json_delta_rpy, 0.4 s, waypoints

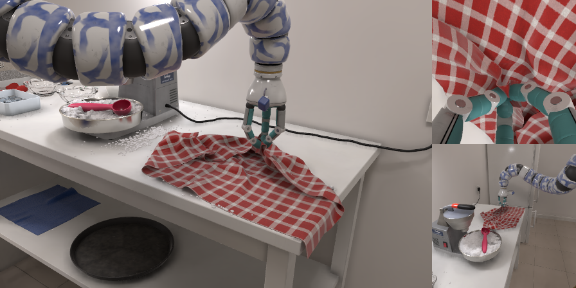R 637 -519 85, 3 -1 -100, 12 99 -1, 0, tips 0 -5 146, 11 7 146, -4 3 147. Camera -137 -893 406, 78 51 -36, 56 -83 3

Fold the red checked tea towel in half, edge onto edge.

{"arm": {"position": {"x": -0.1, "y": -0.1, "z": 0.0}, "grip": 0.32, "thumb": {"thumb_x": 0.0, "thumb_y": 31.0, "thumb_z": -25.0}, "index": {"index_x": -37.2, "index_y": -21.6, "index_z": -35.7}, "middle": {"middle_x": 36.2, "middle_y": -21.8, "middle_z": -41.0}}}
